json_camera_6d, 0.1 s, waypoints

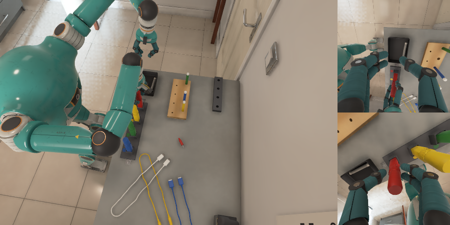R -136 -72 977, -2 46 89, -57 72 -39, 31, tips 0 -25 145, 12 23 146, -12 24 146. L -109 -275 993, -14 44 88, 98 20 6, 24, tips 0 21 145, 12 -20 146, -12 -20 147. Base. Camera 948, 2 -47 -89
{"right": {"position": [-0.136, -0.072, 0.977], "rotation": [0.823, 0.510, -0.249, -0.567, 0.724, -0.393], "gripper": 0.031, "thumb": [0.000, -0.025, 0.145], "index": [0.012, 0.023, 0.146], "middle": [-0.012, 0.024, 0.146]}, "left": {"position": [-0.109, -0.275, 0.993], "rotation": [0.154, -0.873, 0.463, 0.977, 0.203, 0.058], "gripper": 0.024, "thumb": [0.000, 0.021, 0.145], "index": [0.012, -0.020, 0.146], "middle": [-0.012, -0.020, 0.147]}, "base": [0.000, 0.000, 0.000]}

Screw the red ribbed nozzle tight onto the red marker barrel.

{"right": {"position": [-0.136, -0.072, 0.977], "rotation": [0.822, 0.511, -0.250, -0.568, 0.723, -0.393], "gripper": 0.023, "thumb": [0.000, -0.021, 0.145], "index": [0.012, 0.018, 0.146], "middle": [-0.012, 0.020, 0.146]}, "left": {"position": [-0.109, -0.275, 0.994], "rotation": [0.154, -0.873, 0.463, 0.977, 0.203, 0.058], "gripper": 0.024, "thumb": [0.000, 0.022, 0.146], "index": [0.012, -0.019, 0.146], "middle": [-0.012, -0.020, 0.147]}, "base": [0.000, 0.000, 0.000]}
